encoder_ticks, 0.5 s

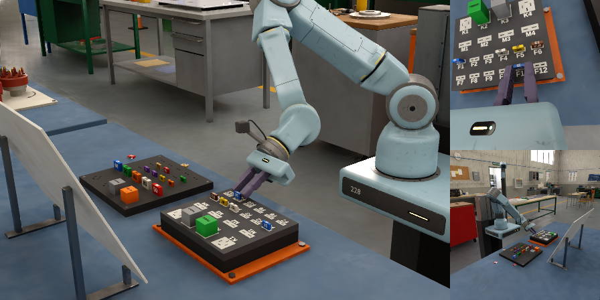R joints 52 51 59 139 38 -65 147, 556 -37 65, 85 0 -53, 0 -100 0, 18. Torso joints 510. Base. Camera 1204 792 537, -56 -75 -35, -80 60 -2
2635,2625,2715,3632,2480,1312,3716,18,510,0,0,2048

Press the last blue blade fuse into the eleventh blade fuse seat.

2630,2637,2706,3629,2480,1308,3715,0,510,0,0,2048
